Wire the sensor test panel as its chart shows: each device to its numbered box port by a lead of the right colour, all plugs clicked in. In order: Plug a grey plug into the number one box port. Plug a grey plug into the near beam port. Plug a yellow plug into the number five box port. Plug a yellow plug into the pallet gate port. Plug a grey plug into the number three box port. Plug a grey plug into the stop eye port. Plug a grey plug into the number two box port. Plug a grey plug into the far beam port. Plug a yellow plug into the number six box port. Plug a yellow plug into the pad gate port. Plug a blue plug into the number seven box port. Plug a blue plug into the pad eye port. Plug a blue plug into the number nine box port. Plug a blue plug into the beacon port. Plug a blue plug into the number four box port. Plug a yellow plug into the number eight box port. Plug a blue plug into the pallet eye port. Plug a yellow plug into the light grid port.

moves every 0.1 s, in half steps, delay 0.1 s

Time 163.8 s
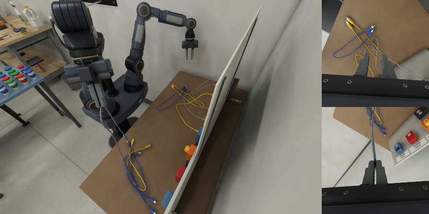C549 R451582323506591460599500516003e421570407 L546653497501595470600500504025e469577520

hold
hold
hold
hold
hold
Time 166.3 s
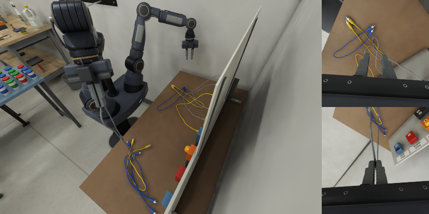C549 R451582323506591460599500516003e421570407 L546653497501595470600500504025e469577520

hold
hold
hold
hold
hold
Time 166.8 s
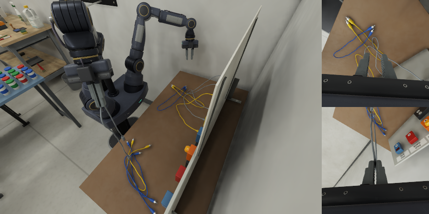C549 R451582323506591460599500516003e421570407 L546653497501595470600500504025e469577520

hold
hold
hold
hold
hold
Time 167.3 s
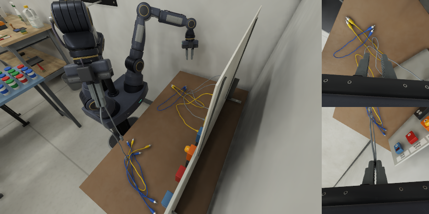C549 R451582323506591460599500516003e421570407 L546653497501595470600500504025e469577520

hold
hold
hold
hold
hold
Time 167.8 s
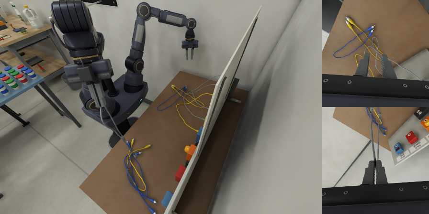C549 R451582323506591460599500516003e421570407 L546653497501595470600500504025e469577520

hold
hold
hold
hold
hold
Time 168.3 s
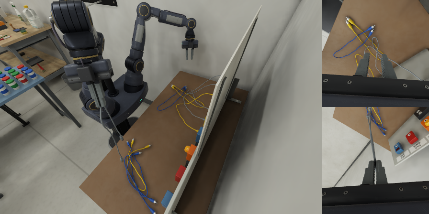C549 R451582323506591460599500516003e421570407 L546653497501595470600500504025e469577520

hold
hold
hold
hold
hold
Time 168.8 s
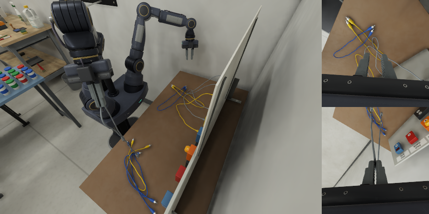C549 R451582323506591460599500516003e421570407 L546653497501595470600500504025e469577520

hold
hold
hold
hold
hold
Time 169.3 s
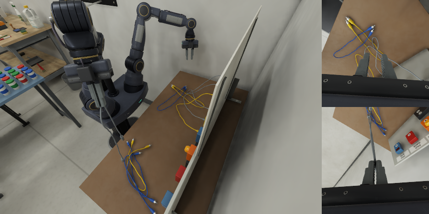C549 R451582323506591460599500516003e421570407 L546653497501595470600500504025e469577520

R505502513500494500500
R515506528502488501500
R525508543502482501500
R535512556503478499500e493504538
R544516570503472499500e490506546
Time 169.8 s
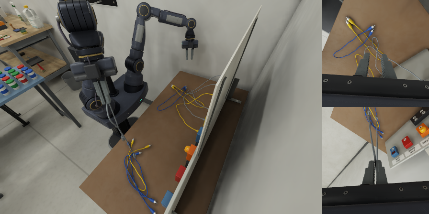C549 R456584330510592462596500526003e420571414 L545653497501595470600500504025e469576520

R551518582502466501500e485506548
R553520587504464502500e482506544
R555522592504464502500e481506540
R554520589504464502500e484506534
R556520590504462502500e487506531
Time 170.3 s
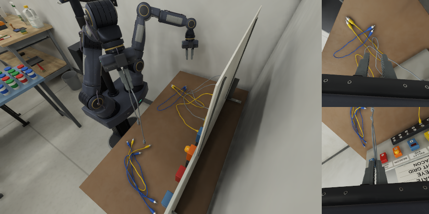C549 R472590353520593469583501555003e415572426 L546653497501595470600500504025e469577520

R556520590502462501500e489506528
R556520590502464501500e491508522
R555520592504464502500e496508520
R554520589504464502500e502508516
R554522589502464501500e504510517
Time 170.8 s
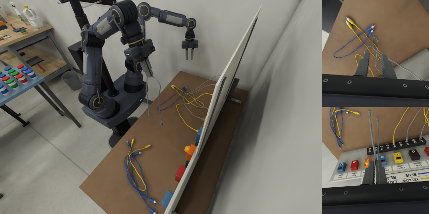C549 R490596381528594480556500583003e414574432 L546653497501595470600500504025e469576520

R552522589502464501500e506512516
R551524586503466499500e509512515
R544528572501470498500e509512515
R527538546501480498500
R509544515501490498500
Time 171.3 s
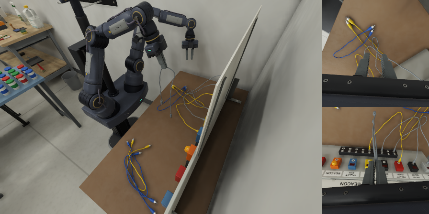C549 R502603401532594489531500595004e416578436 L546653497501595470600500504025e469576520

R497534492
R491520481
R489510478500500500500
R491506479
R489506478
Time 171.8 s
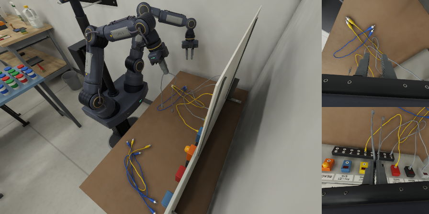C549 R502611399533594490529500596004e414577436 L545653497501595470600500504025e469576520

R490508476
R489508474
R489508469e504498495
R486508462
R483510456
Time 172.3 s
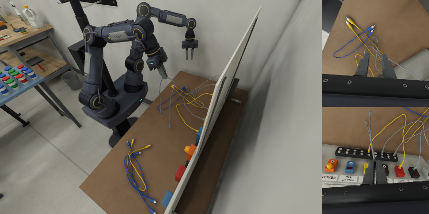C549 R500614390533594490529500596004e414576434 L546653497501595470600500504025e469576520

R481508451
R480508449
R482508449
R483508447e508494482
R480512444
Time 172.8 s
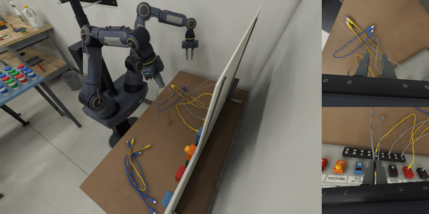C549 R495616376533594491529500596004e414573429 L545653497501595470600500504025e469576520

R478518439
R477522434499500502500
R477528430
R475532429e515494465
R474536427e517496464
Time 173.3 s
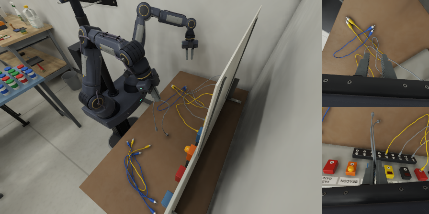C549 R490624358532594490529500596004e416571420 L546653497501595470600500504025e469576520

R475544425501500503500e520496456
R475554420e525498450
R475560420501500503500e528502449
R473564419500500504500
R473566419500502504500
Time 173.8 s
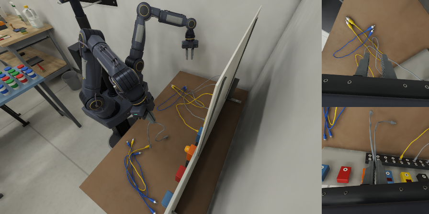C549 R484637339530595492528500596004e423571405 L546653497501595470600500504025e469576520

R473568419500502504500
R473572424500500504500e539518438
R475576429500500504500e542524440
R477584434500500504500e543530438
R479588441502500505500e543536438
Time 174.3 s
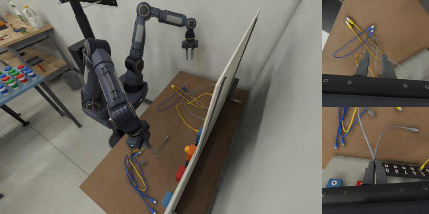C549 R477661316524597493529500596004e434576388 L546653497501595470600500504025e469576520

R481586447502500505500e542540440
R483588447500500504500e540544441
R483594452500500504500e540550441
R486596462502500505500
R489596469501500507500
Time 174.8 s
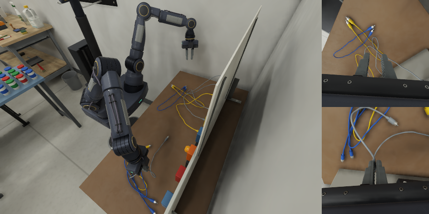C549 R473684304520598494529500596004e444589371 L546653497501595470600500504025e469576520

R490592472500500506500
R491582479500500504500e529554462
R494568484501500503500e525548471
R496552490501500503500
R497540492
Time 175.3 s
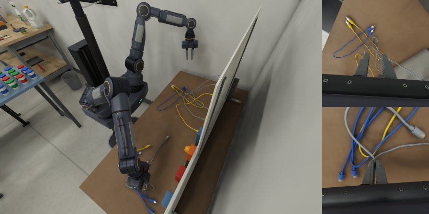C549 R471706297515599496529500596003e451602361 L546653497501595470600500504025e469576520

R498532495501500503500
R497526497
R496512498
hold
hold
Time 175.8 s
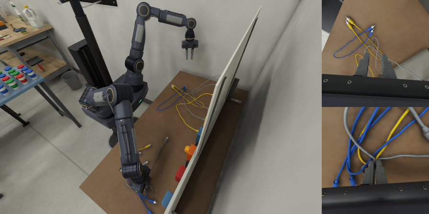C549 R471712296514599496529500596003e452606359 L545653497501595470600500504025e469576520

hold
hold
hold
R510504508
R523500518
R539496531500500500500
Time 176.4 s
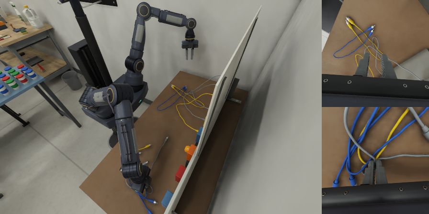C549 R473712297513599496529500596003e453606361 L545653497501595470600500503025e469576520

R547490537
R549488540e522502541
R547490537
R539502531
R529514525
